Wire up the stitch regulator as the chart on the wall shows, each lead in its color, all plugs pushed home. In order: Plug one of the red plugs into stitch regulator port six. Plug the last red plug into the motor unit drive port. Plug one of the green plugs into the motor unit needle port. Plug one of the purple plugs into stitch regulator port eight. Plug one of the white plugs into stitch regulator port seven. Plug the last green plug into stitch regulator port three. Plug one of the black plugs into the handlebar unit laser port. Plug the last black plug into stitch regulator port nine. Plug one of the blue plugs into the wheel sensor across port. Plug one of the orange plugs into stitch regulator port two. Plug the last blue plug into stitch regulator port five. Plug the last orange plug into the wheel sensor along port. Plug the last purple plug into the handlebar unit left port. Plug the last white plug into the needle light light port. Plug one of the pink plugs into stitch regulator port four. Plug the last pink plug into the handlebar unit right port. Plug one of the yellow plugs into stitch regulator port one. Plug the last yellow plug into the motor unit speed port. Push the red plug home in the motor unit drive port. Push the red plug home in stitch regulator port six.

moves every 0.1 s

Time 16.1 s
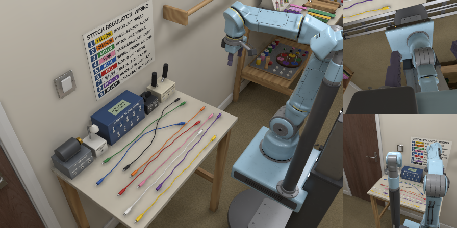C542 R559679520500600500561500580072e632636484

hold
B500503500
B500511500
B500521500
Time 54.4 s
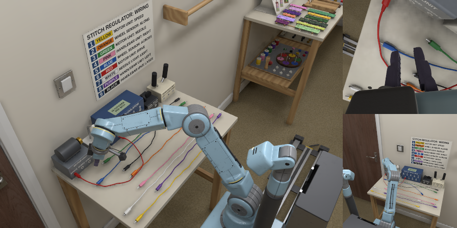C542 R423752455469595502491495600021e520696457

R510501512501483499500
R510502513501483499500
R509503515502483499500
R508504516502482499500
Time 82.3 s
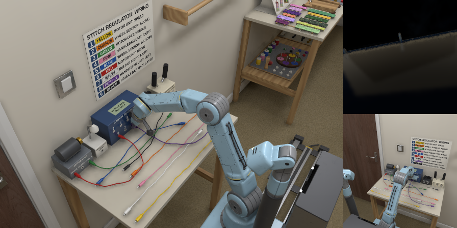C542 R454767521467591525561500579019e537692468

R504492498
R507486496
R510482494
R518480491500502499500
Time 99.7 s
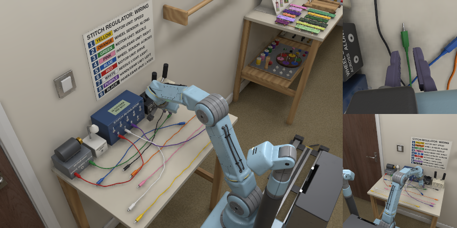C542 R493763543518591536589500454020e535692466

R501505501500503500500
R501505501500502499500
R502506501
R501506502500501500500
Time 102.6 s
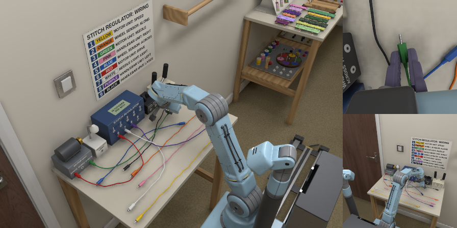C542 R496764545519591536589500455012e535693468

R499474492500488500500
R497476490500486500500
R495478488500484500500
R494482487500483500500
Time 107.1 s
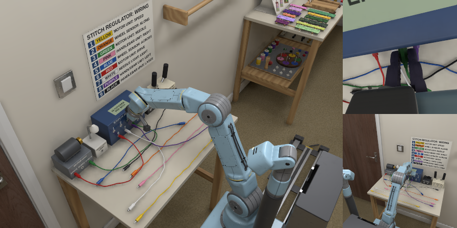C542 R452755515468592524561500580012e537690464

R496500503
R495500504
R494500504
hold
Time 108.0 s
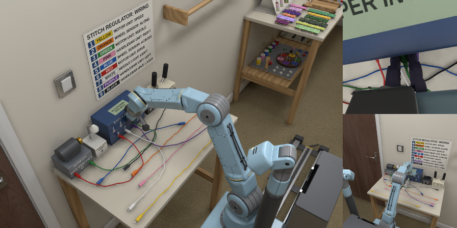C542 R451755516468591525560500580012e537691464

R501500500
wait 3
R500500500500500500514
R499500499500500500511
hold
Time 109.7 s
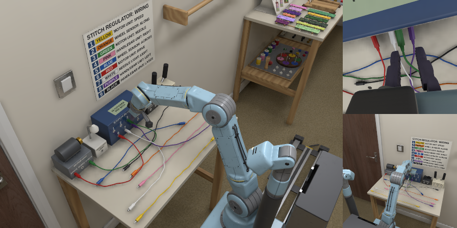C542 R457747514468591526563500578023e541688460

R532490509500512500500
R535495519500515500500
R536497524500517500500
R534498524500517500500
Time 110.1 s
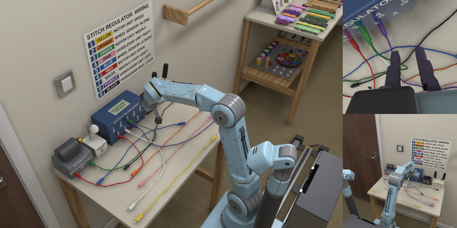C542 R472744522475591533579500561023e548684456

R531498524500517500500
R529498524500517500500
R527498524500517500500
R526499526500517500500
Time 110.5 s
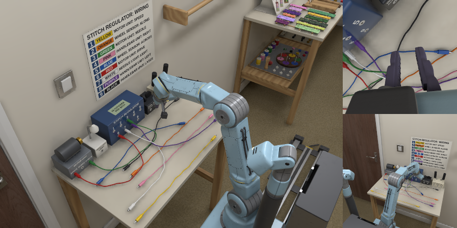C542 R485743532484591538592501538023e550684456

R522500525500517499500
R519501524500517499500
R516503523500516500500
R516505524500517500500
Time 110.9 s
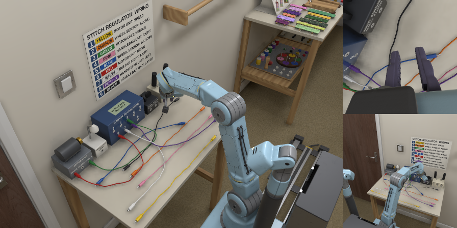C542 R493744543494591540599500514023e549685460

R514506523500517500500
R512508523500517500500
R512509524500517500500
R510509524500517500500
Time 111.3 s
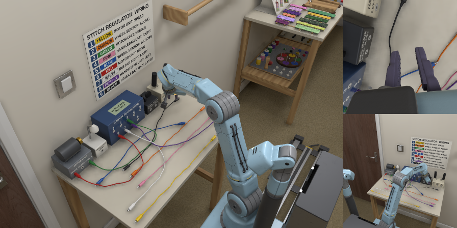C542 R499748553505591540599500488023e545688466

R509510523500517500500
R508512522500517499500
R507513521500517500500
R505513521501516500500e489515520
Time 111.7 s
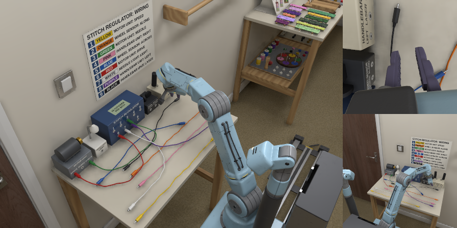C542 R503753562515591538593500463023e539694474

R504514521501515500500
R501516520500514500500
R499515517500511500500
R498513514500509500500
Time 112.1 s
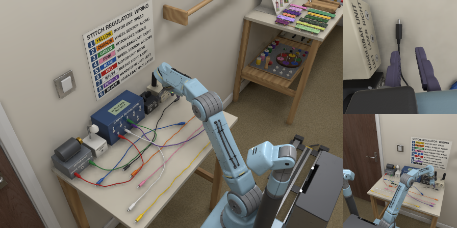C542 R503759570522591534584500446023e533702482

R498510511500507500500
R498508507500504500500
R499504503
hold
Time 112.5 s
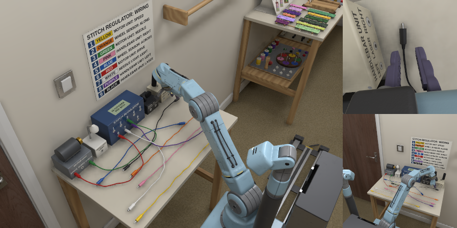C542 R503762573524591533581500441023e531706486

hold
R500500500
R500501500
R501502501500501500500
R501503502
R501504502500500500500
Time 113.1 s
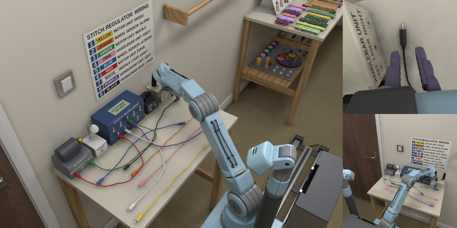C542 R503763574524591533580500441023e531706486

R501505502
R502505502
R502505502
R501505502
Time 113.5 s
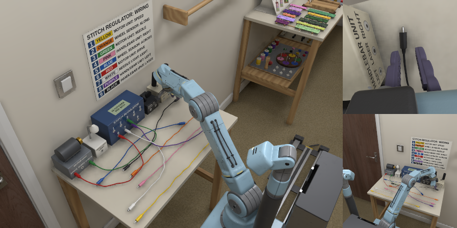C542 R504765574524591533581500441023e531706487

R501506502
R501505501
R501505502
R501505502
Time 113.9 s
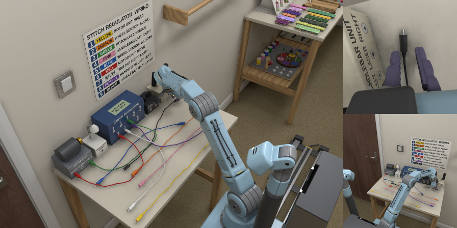C542 R504767575524591533581500441023e531707488

R501506502
R501505502
R501505502
R502505502
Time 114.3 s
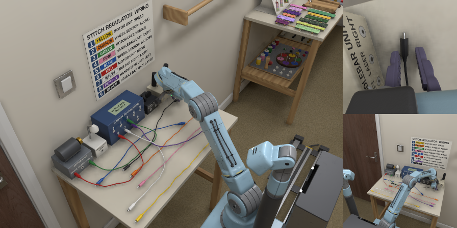C542 R505769576524591533581500441023e531708489

R502505502
R502505502
R501504502
hold
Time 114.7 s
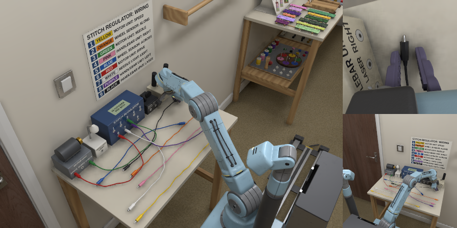C542 R505771577524591533581500441023e531708489

hold
hold
R500500500500500500477
hold
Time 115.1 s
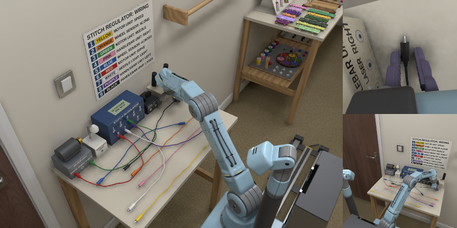C542 R505772577524591533581500441016e531709490

hold
hold
hold
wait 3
R501498500
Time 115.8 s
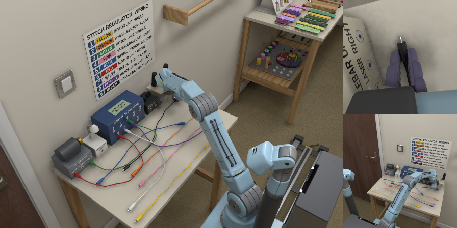C542 R505772577524591533581500441012e531709490

R503494500500501500500
R506489500500502500500
R508486500500503500500
R511482500500504500500
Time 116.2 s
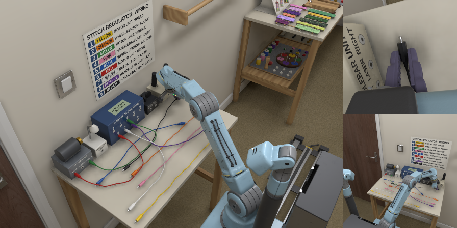C542 R507767577525591532579500439012e532707489

R515479499500505500500
R521481497500507500500
R526483495500509500500
R530485492500510500500
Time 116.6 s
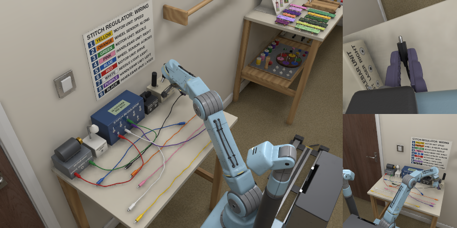C542 R516759576528591530572500431012e535703486

R531488489500511500500
R530489487500511500500
R530489487499511499500
R530489488499510499500
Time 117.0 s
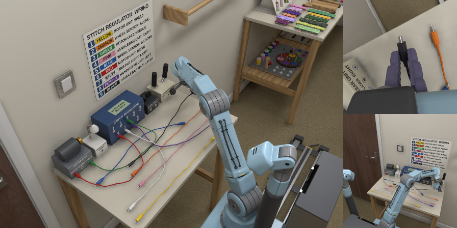C542 R529754570532591525560500420012e540698481

R532489490500509500500
R532487490500507500500
R530486491500506500500
R527484491
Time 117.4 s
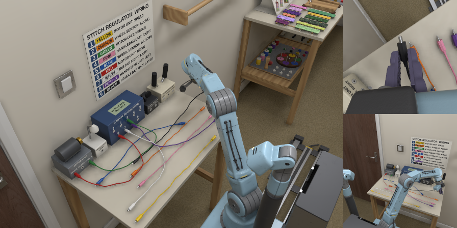C542 R543748565535591521551500414012e546693476

R527481492
R526479493500498500500
R526477494500495500500
R525476495500494500500
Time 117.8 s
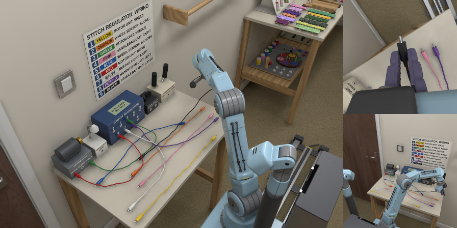C542 R555739562534591522553501415012e553689471

R523477496500493500500
R521477497500491499500
R521475497500489499500
R520474498500487500500
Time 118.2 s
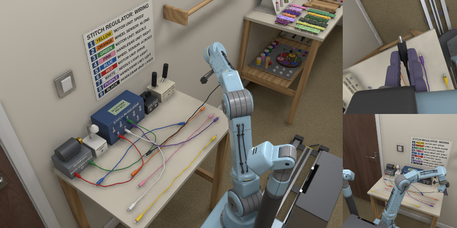C542 R564729560532591526564500423012e559685466

R519474499500487500500
R517476500500487500500
R515478501500487500500
R512481501500489500500
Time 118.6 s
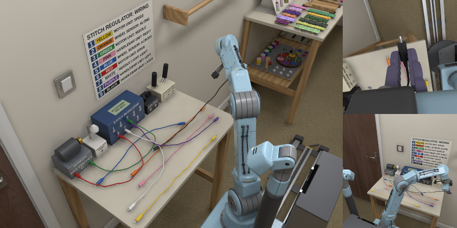C542 R572718560525591532578500438012e563684463

R509485500500491500500
R505490500500494500500
R503494501500496500500
R501497501
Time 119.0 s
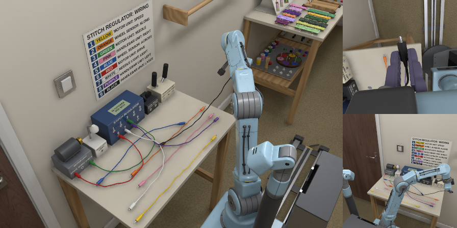C542 R575713560522591534584500446012e565684463

R501499500
hold
hold
hold
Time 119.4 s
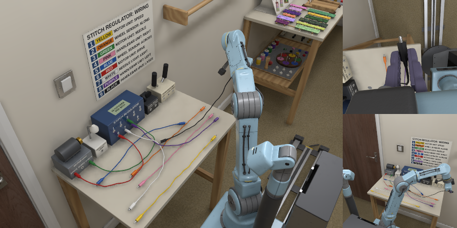C542 R575713560522591534584500446012e565684463

hold
hold
hold
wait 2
R501498501500498500500
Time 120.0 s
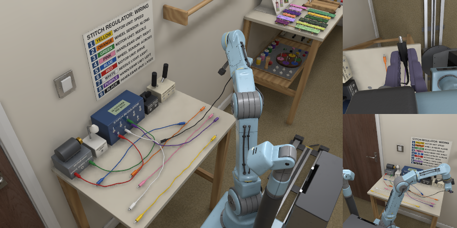C542 R575713560522591534584500446012e565684463

R503496502500497500500
R505495503500495500500
R506495503500492500500
R505497502500489500500
